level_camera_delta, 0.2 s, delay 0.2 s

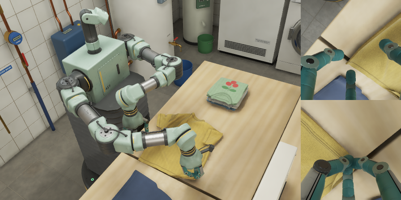R 90 1061 730, 20 98 -5, -25 0 -97, 0, tips 0 -3 146, -1 7 144, -10 -2 147. L -159 1012 914, 4 100 -4, 76 0 65, 58, tips 0 59 147, 19 -11 147, -26 -15 147. Base. Camera 1900, -6 65 75, 100 9 0

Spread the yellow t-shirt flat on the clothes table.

R500500500500500500535t500524483i478480477m535487471 L557485509502525499481t500477500i500500500m507504500 B500500500
